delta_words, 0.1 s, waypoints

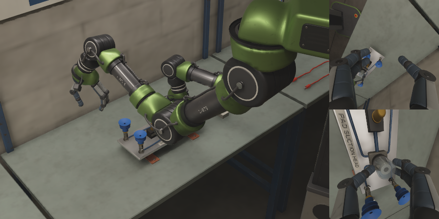R 6 1165 1530, -25 93 28, -63 -38 68, 37, tips 0 -28 145, 12 27 147, -12 26 146. L -266 934 1284, 7 100 -2, -95 7 30, 64, tips 0 41 145, 12 -40 146, -12 -40 146. Base. Camera 1284, -1 60 80, 100 2 0

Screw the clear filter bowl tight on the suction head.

R left 5 near 1 cw 64 tipleft 1 close 15t500519494i500484496m500486496 L away 1 tipaway 0 open 1t500500500i500500500m500500500 B501500500
